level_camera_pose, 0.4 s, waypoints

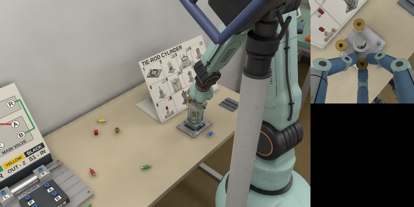R 176 753 993, 0 88 47, 81 27 -51, 17, tips 0 -17 146, 14 7 146, -14 10 146. Base. Camera 916, 0 61 79, 100 0 0
R544688498500588547581527449017t500500500i500500500m500500500 B500500500

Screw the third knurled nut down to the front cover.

R544688498500588547508547412002t500504498i495498498m503495498
